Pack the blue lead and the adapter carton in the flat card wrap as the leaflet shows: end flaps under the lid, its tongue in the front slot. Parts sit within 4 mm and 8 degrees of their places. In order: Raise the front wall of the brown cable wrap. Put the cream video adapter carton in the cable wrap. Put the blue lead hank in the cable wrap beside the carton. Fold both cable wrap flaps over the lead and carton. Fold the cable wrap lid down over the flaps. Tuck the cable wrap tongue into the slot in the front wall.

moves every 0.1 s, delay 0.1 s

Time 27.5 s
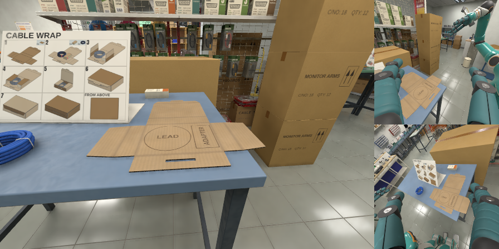C527 R547428310433551553574539555126t500425646i512574647m488574647e632458276 L461446269577511563564501423126t500575645i512426647m488426647e376482186 E475527

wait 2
Re498502505
Re496503508
Rt500501500i500499500m500499500e496504508 Lt500499500i500501500m500501500
R497506511495500502500t500509500i500491500m500491500 L502505505493499497500t500491500i500509500m500509500
R492515527487501506500t500512500i500488500m500488500e496507506 L506513513482498491500t500488500i500512500m500512500
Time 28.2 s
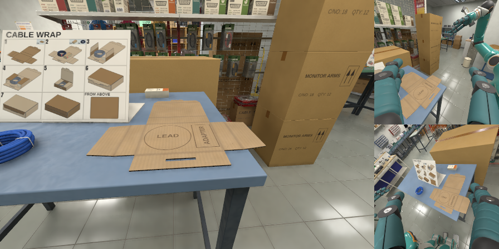C527 R547428310433551553574539555126t500425646i512573647m488573647e631459279 L461446270576511563564501423126t500575645i512426647m488426647e375482186 E475527

R489522538482501508500t500511500i500489500m500489500 L509519519475498488500t500489500i500511500m500511500
R488525541481501508500t500508499i500490499m500490499 L510523521473497487500t500492500i500511500m500511500
R487527539482502507500t500507500i500489500m500489500 L512524521473496488500t500493500i500511500m500511500
R486527535484501506500t500506500i500489500m500489500 L514524519473496490500t500494500i500511500m500511500
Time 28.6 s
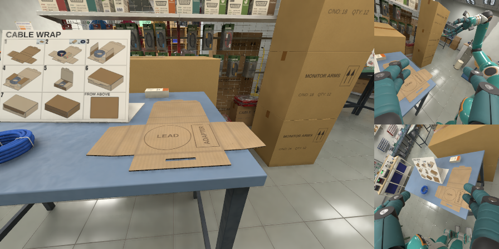C527 R543436324428556541569558543104t500438646i512560647m488560647e629461280 L464454277577520561563467430105t500562646i512440647m488440647e375476191 E475527

R484529532487501504500t500506500i500488500m500488500e494498507 L515525517472495491500t500494500i500511500m500511500
R483533531489501503500t500507500i500489500m500489500 L517526517471493491500t500494500i500511500m500511500
R482534528490500501500t500508500i500489500m500489500 L519527517472492493500t500493500i500511500m500511500
R481538527490499500500t500508500i500490500m500490500 L520531517472491494500t500492500i500511500m500511500
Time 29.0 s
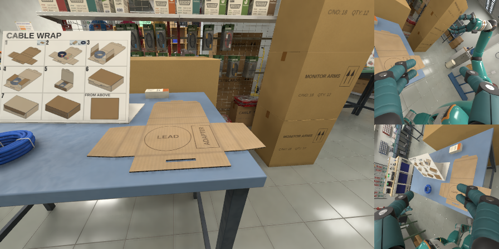C527 R536450338425558531566570528083t500446646i512546647m488546647e627461284 L471465284576533556560434456084t500554646i512453647m488453647e377472202 E475527

R480536524492500499500t500509500i500495500m500495500 L521529515472490495500t500491500i500512500m500512500
R480537522492500498500t500509500i500496500m500496500 L522529513472489496500t500491500i500506500m500506500
R480537519492499497500t500509500 L522530512473487498500t500491500i500505500m500505500
R479538517492499496500t500501499i500495499m500495499 L522532511474485500500t500491500i500504500m500504500
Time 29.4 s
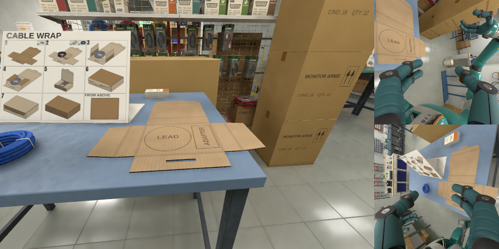C527 R527466348425563521567572519064t500456646i512538647m488538647e618468294 L480479291572549549558418497061t500545646i512466647m488466647e382469216 E475527

R478538515492499494500t500512498i500487498m500487498 L521533510475483501500t500497500i500501500m500501500
R477538514492499493500t500503500i500498500m500498500 L520533509477482502500t500491498i500509498m500509498
R476539512493499492500t500514498i500493499m500493499 L519533508478480503500t500496500i500501500m500501500
R476540510493499491500t500498501i500506501m500506501 L518533508480478504500t500497500i500501500m500501500
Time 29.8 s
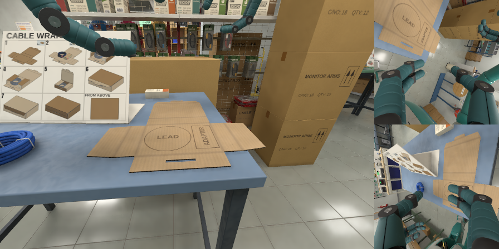C527 R518483355431571511572569511046t500465645i512529646m488529646e607475302 L489493295561567543554426540050t500537646i512469647m488469647e391467231 E475527

R476540509494499491500 L516532507483476506500t500489498i500506499m500506499
R476540507495498491500 L513532507485474507500t500498500i500499500m500499500
R475539505497498490500i500503500m500503500 L510531507488472508500
R474539504498499490500 L507529507492472508500
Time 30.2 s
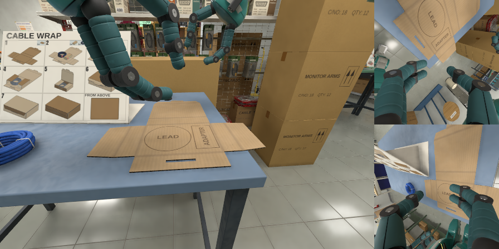C527 R508501359440580502580559507052t500464646i512534647m488534647e593479309 L495508299540582540539445574037t500528645i512474646m488474646e404465245 E475527

R474539503499499490500 L503525508497472508500
R474540502500498490500 L501522509500471508500
R477540501500499491500 L499526508502473507500i500499500m500499500
R480543500500499493500 L498535507504478506500e527513514
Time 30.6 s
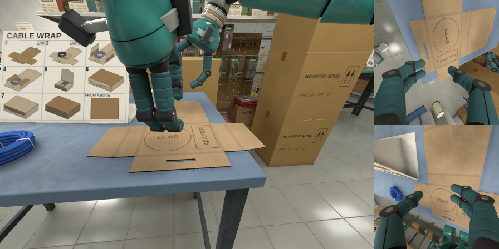C527 R497518361453588498588547508054t500464646i512535647m488535647e578482312 L496520302512588545510453588044t500531646i512470646m488470646e418466255 E475527

R485538500500499496500 L498537504504486504500e518517509
R491529500 L499531501502494502500e509517504
R496518500 L500521500
R498511499 L500513499
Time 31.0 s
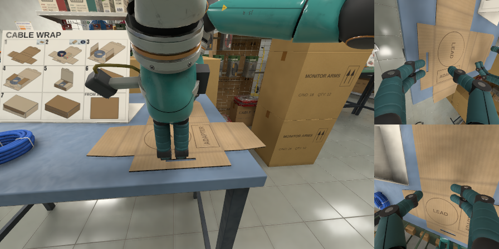C527 R490534361459591497591541508054t500464646i512535647m488535647e569488313 L495533305496586550493450586044t500531646i512470646m488470646e426472259 E475527

R499505500 L500505499
hold
hold
hold
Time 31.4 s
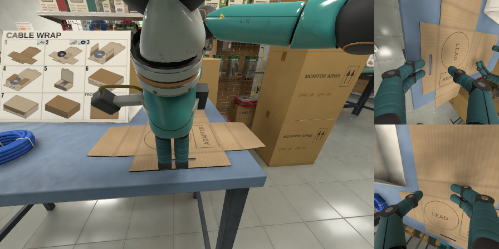C527 R490537361459591498591541508054t500464646i512535647m488535647e569489312 L495537304496586550493450586044t500531646i512470646m488470646e426474259 E475527

R496510498500501500500 L502512498
R492518496 L503523496500501500500
R494518496 L502520498
R498510499 L500510501
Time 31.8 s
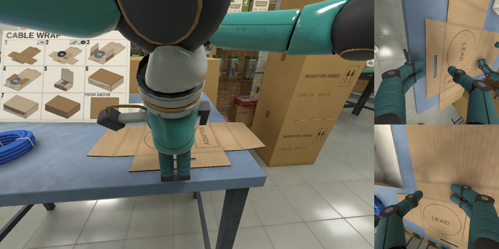C527 R488542359459591498591541508054t500464646i512535647m488535647e568491312 L496543303496587550494450586044t500531646i512470646m488470646e427477259 E475527

R500509500 L500504505
R500512500 L499503507
R499511500500500500500i500502501m500502501 L498502509
Ri500504502m500504502 L498501509m500498501
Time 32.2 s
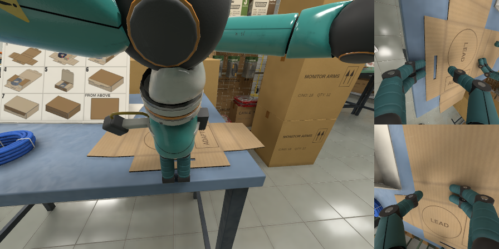C527 R488544360460591499591540508051t500464646i512532645m488532645e567492312 L496544305496587550494450586043t500531646i512471646m488471646e427479259 E475527

R498510500i500505502m500505502 L499498507i500498501
Ri500506502m500506503 L499495505m500498501
Ri500507503m500507503 L499492504m500499501
Ri500508503m500508503 L499489504
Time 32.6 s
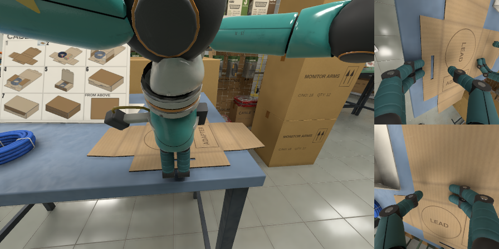C527 R488543360460592499591540508051t500464646i512532645m488532645e567492312 L496543307496587550494450587046t500531646i512468647m488468647e427478259 E475527

Rm500509503 L499484504m500501500
Ri500509502 L499479505500500500500i500502500
Rm500509503 L499471509498500500500i500503500m500503500e499479501
Ri500509502m500510503 L498466513497500499500m500503499e501475501
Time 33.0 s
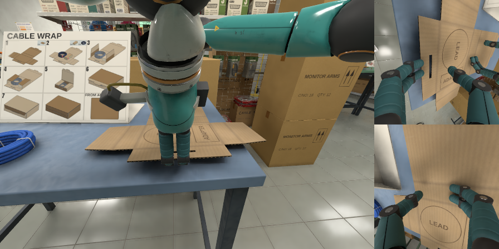C527 R488543360460592499592540508052t500464646i512533646m488533646e567492312 L496535308496587549494450587046t500531646i512468647m488467647e427475260 E475527

Ri500510502 L499465515497500499500
Rm500510502 L498466517497500500500i500500499
Rm500510502 L498467521497500500500
Ri500510501m500511502 L498470523497500500500
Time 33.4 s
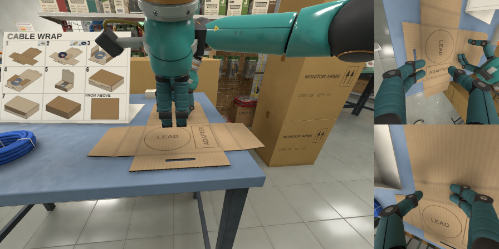C527 R487543360460592499591540508053t500464646i512534647m488534647e566492312 L495521314497589545494454589044t500531646i512470647m488470646e428465260 E475527

L498472526497500500500
L498473528497500500500
Ri500511501m500512502 L498475529
L497477531
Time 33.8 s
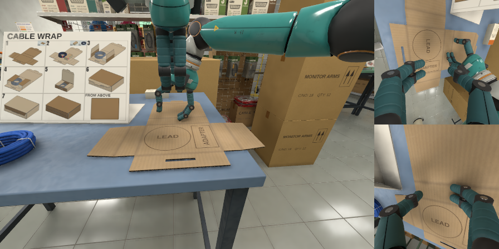C527 R487543360460592499591540508053t500464646i512534647m488534647e566492312 L495509325497591541494459591044t500531646i512469646m488470646e432459261 E475527

L497480532502500500500
L497482533504500500500
L497485535505500500500
Ri500511501m500512502 L497487533506500500500
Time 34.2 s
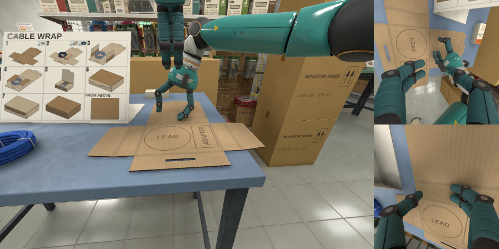C527 R487543360460592499591540508054t500464646i512535647m488535647e566492312 L494500338497590544494456590044t500531646i512469646m488470646e439455263 E475527

L498493521505500500500
hold
hold
hold
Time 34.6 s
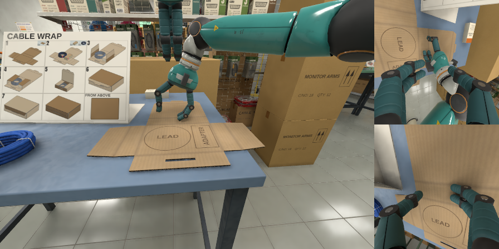C527 R487543360460592499591540508054t500464646i512535647m488535647e566492312 L493498345497588548494452587044t500531646i512469646m488470646e444454263 E475527

Rm500512502
hold
L500501503
L500502504
Rm500513502
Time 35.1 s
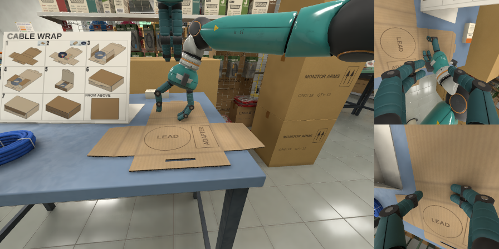C527 R487543360460592499591540508054t500464646i512536647m488535647e566492312 L493498345497587548494451587044t500531646i512469646m488470646e444454263 E475527

L499501502
hold
Rm500513501
L501505492
L502514474
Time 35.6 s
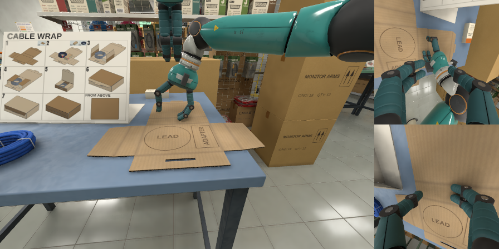C527 R487543360460592499591540508055t500464646i512536647m488535647e566492312 L493498346497587549494451587044t500531646i512469646m488470646e444454263 E475527

L503520460
L503522457
L503525459
L503529461
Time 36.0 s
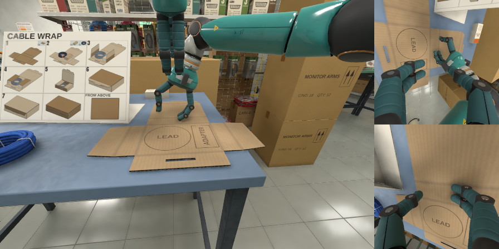C527 R487543360460592499591540508055t500464646i512536647m488536646e566492312 L494505330497587549494451587044t500531646i512469646m488470646e434456261 E475527

L503533464500500500500
L502537468
Ri500509501m500512502 L502540472500500501500
L502542475
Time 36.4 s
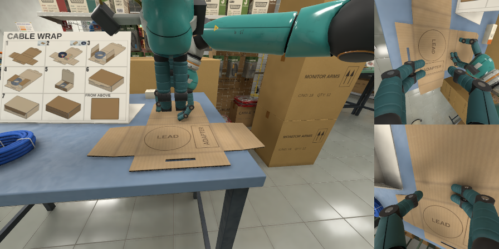C527 R487543360460592499591540508055t500464646i512536647m488536646e566492312 L495518314497587550494450586044t500531646i512469646m488470646e427463260 E475527

L502545480500500500500
Rm500511502 L501548487
L500540493
L500523498
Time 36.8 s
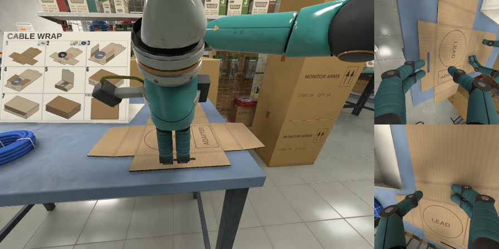C527 R487543360460592499591540508055t500464646i512536647m488536646e566492312 L496537305496586550494450586044t500531646i512469646m488470646e426474259 E475527

Ri500509501 L500512502
L500508503
Ri500508501 L500506502e501500501
hold
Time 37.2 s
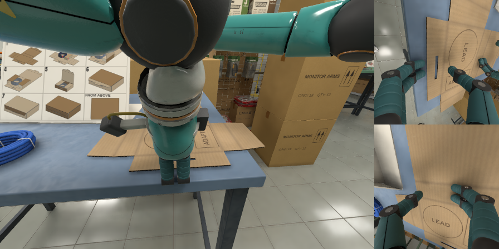C527 R487543360460592499591540508055t500464646i512536647m488536646e566492312 L496544304496586550494450586044t500531646i512470646m488470646e427479259 E475527

L499503502i500499501m500498501
Li500498501m500497501
hold
L499503504i500497501m500496501
L499503506i500497502
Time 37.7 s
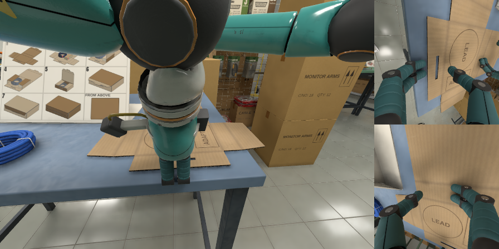C527 R487543360460592499591540508055t500464646i512536647m488536646e566492312 L496544304497587550494450586042t500531646i512471646m488472646e427478259 E475527

Ri500508501 L499503507i500496502m500495502
L499503508
L498503508
L498504508i500496501m500496501
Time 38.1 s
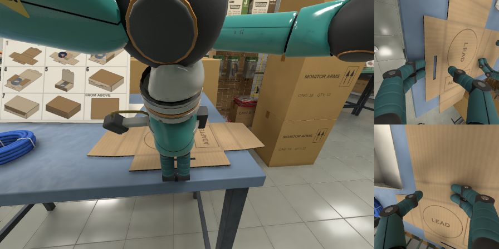C527 R487543360460592499591540508055t500464646i512536647m488536646e566492312 L496544306497587550494450586043t500531646i512471647m488470647e427478259 E475527

L498504508i500496501m500496501
L498503507
L498501506i500498501
L498499505i500499501
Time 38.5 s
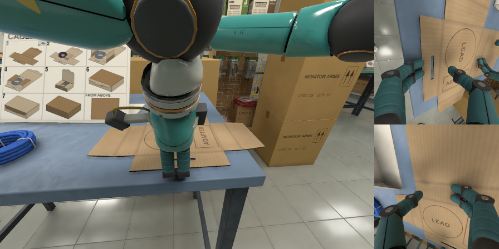C527 R487543360460592499591540508055t500464646i512536647m488536646e566492312 L496544307497587549494451587046t500531646i512467647m488467647e427478260 E475527

L499496504i500501500m500501500
L499492503
Ri500508501 L499492503i500503499m500503499
L499495503i500504499m500504499
